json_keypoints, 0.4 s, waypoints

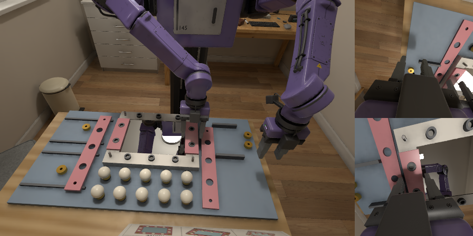R 495 -32 884, 17 -2 -98, -7 -100 0, 54. L 628 178 949, 0 0 -100, -7 -100 0, 40. Base. Camera 942 -108 1398, -71 3 -70, 2 100 3
{"right": {"points": [474.3, -30.2, 1002.6, 497.7, 4.8, 884.3, 492.5, -69.0, 884.5]}, "left": {"points": [628.4, 178.8, 1069.5, 626.3, 148.1, 949.6, 630.5, 208.4, 949.4]}, "base": [0.0, 0.0, 0.000]}

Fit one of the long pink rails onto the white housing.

{"right": {"points": [492.9, -30.8, 1067.2, 495.3, 5.8, 947.1, 490.7, -68.0, 947.3]}, "left": {"points": [628.2, 178.4, 1069.9, 626.2, 147.8, 950.0, 630.4, 208.1, 949.7]}, "base": [0.1, 0.0, 0.000]}
